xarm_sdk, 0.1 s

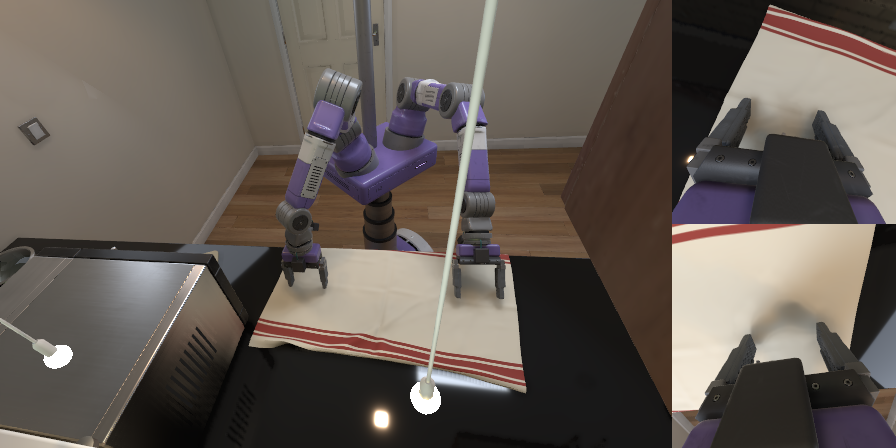R 310 -523 25, 10 -10 -99, -71 -71 0, 88. L 634 -209 29, 53 -48 -70, -67 -74 0, 90. Camera 865 -706 754, -64 35 -68, 58 81 -13
right.set_servo_cartesian([309.9, -523.0, 25.4, -179.9, -7.9, -44.9])
right.set_gripper_position(798)
left.set_servo_cartesian([634.4, -209.4, 29.0, -179.7, -45.9, -42.3])
left.set_gripper_position(815)

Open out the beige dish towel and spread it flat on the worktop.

right.set_servo_cartesian([306.0, -519.3, 13.5, -180.0, -8.0, -44.9])
left.set_servo_cartesian([630.7, -206.1, 18.2, -179.8, -46.1, -42.3])
